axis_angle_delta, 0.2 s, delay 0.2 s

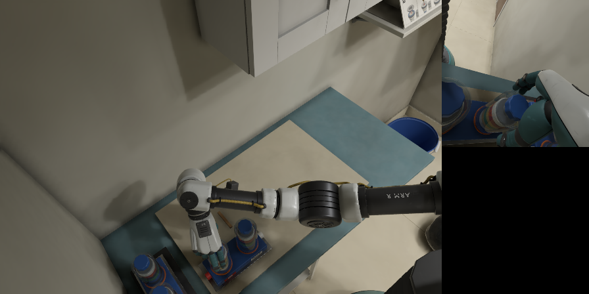R 570 -332 1031, 0 0 -100, -1 100 0, 80, tips 15 0 125, 24 95 126, 7 95 126, -10 40 66, -22 39 59. Base. Camera 524 27 1965, -4 -60 -80, -97 21 -12

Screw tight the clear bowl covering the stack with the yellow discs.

position: -0.1 -0.1 0.0; rotation: -0.38 -0.04 -0.92 0.9; gripper: 7.4; thumb: 0.0 0.6 0.0; index: 0.0 -0.6 0.0; middle: 0.0 -0.7 0.0; ring: 0.0 0.0 0.0; little: 0.0 0.0 -0.1
base: 0.0 0.0 0.0
